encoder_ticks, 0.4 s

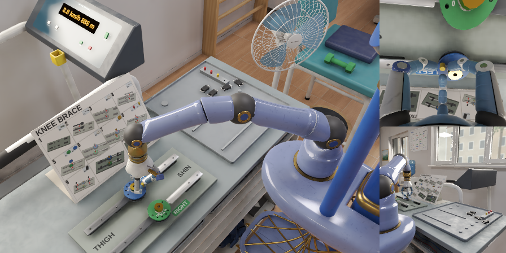R joints -44 61 10 47 -9 73 -11, 479 472 62, 0 0 -100, 46 89 0, 23, tips 0 -19 133, 17 10 132, -17 10 132. Torso joints 539. Base. Camera -129 949 1138, 44 -53 -72, -76 -65 1
1542,2740,2160,2577,1948,2880,1925,23,0,-19,133,17,10,132,-17,10,132,539,0,0,2048

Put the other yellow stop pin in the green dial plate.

1540,2736,2161,2565,1948,2896,1925,22,0,-19,133,17,10,132,-17,10,132,539,0,0,2048
